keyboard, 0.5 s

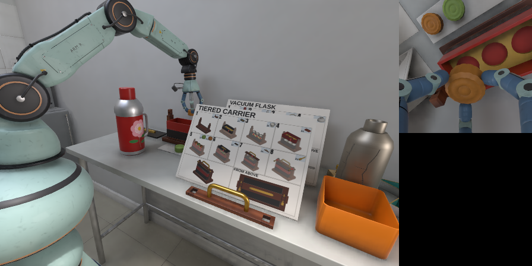R -29 187 928, 10 99 -5, -1 5 100, 47, tips 0 -32 146, 27 15 146, -27 16 146. Base. Camera 1238, 1 32 95, 100 -3 0

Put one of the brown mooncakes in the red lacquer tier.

> d18 f67 w6 e7 l1 x15
